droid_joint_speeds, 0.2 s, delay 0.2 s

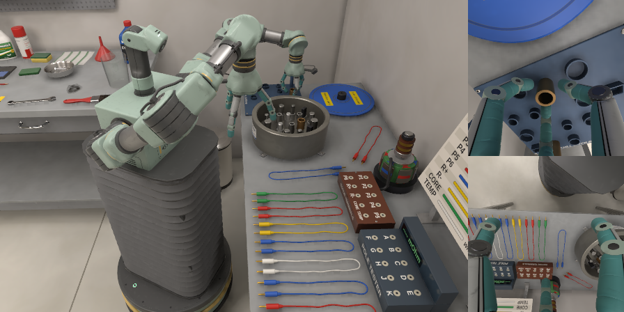R joints 126 13 -79 87 -105 137 122, 383 -8 1162, 0 0 -100, 0 100 0, 142, tips 0 -82 147, 71 41 147, -71 41 147. L joints 14 106 -27 81 -102 96 -100, 307 678 891, 0 0 -100, 57 -82 0, 43, tips 0 29 146, 26 -15 147, -25 -15 146. Torso joints 254. Base. Camera 754 -776 1707, -37 69 -63, 89 45 -2

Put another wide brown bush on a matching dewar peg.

[0.00, 0.00, 0.00, 0.00, 0.00, 0.00, 0.00, 0.00, 0.000, 0.000, 0.000, 0.000, 0.000, 0.000, 0.000, 0.000, 0.000, 0.00, 0.00, 0.00, 0.00, 0.00, 0.00, 0.00, 0.78, 0.000, 0.013, -0.002, 0.004, -0.004, -0.007, -0.006, -0.002, -0.005, 0.000, 0.000, 0.000, 0.00]
